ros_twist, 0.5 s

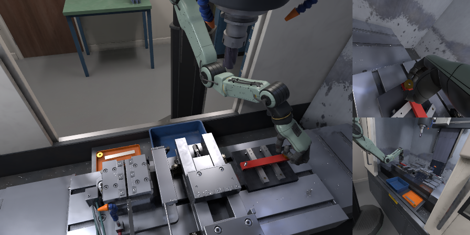R 499 614 1019, 0 0 -100, 34 94 0, 38, tips 19 27 149, 31 85 150, 8 85 150, -13 48 80. Base. Camera 1119 414 1730, -64 -26 -73, -39 92 2

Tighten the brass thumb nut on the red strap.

twist: {linear: {x: -0.001, y: 0.001, z: -0.001}, angular: {x: 0.00, y: 0.00, z: 0.01}}
gripper: {position: 0.029}
thumb: {thumb_x: 0.000, thumb_y: 0.012, thumb_z: 0.000}
index: {index_x: -0.001, index_y: -0.007, index_z: 0.002}
middle: {middle_x: 0.000, middle_y: -0.011, middle_z: 0.000}
ring: {ring_x: 0.000, ring_y: 0.000, ring_z: 0.000}
cmd_vel: {linear: {x: 0.000, y: 0.000}, angular: {z: 0.000}}
